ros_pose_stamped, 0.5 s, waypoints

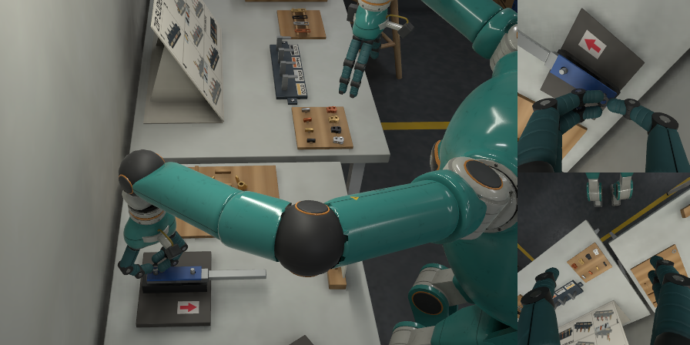R 368 -53 242, 0 0 -100, 0 100 0, 126, tips 0 -75 146, 12 74 147, -12 74 147. L 537 460 67, 0 0 -100, 44 90 0, 4, tips 0 13 130, 12 -8 130, -12 -9 131. Camera 79 996 971, 32 -65 -69, -88 -47 3
right_pose: {position: {x: 0.3682, y: -0.0534, z: 0.2416}, orientation: {x: 0.001, y: 1.000, z: 0.000, w: 0.000}}
right_gripper: {position: 0.1261}
right_thumb: {thumb_x: 0.0000, thumb_y: -0.0749, thumb_z: 0.1456}
right_index: {index_x: 0.0115, index_y: 0.0736, index_z: 0.1467}
right_middle: {middle_x: -0.0115, middle_y: 0.0736, middle_z: 0.1467}
left_pose: {position: {x: 0.5365, y: 0.4599, z: 0.0668}, orientation: {x: 0.228, y: 0.974, z: 0.002, w: 0.001}}
left_gripper: {position: 0.0044}
left_thumb: {thumb_x: 0.0000, thumb_y: 0.0129, thumb_z: 0.1302}
left_index: {index_x: 0.0115, index_y: -0.0081, index_z: 0.1304}
left_middle: {middle_x: -0.0115, middle_y: -0.0090, middle_z: 0.1306}

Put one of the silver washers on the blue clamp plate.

right_pose: {position: {x: 0.3681, y: -0.0533, z: 0.2416}, orientation: {x: 0.001, y: 1.000, z: 0.000, w: 0.000}}
left_pose: {position: {x: 0.5366, y: 0.4611, z: 0.0615}, orientation: {x: 0.228, y: 0.974, z: 0.002, w: 0.001}}
left_gripper: {position: 0.0000}
left_thumb: {thumb_x: 0.0000, thumb_y: 0.0084, thumb_z: 0.1277}
left_index: {index_x: 0.0115, index_y: -0.0049, index_z: 0.1288}
left_middle: {middle_x: -0.0115, middle_y: -0.0056, middle_z: 0.1288}
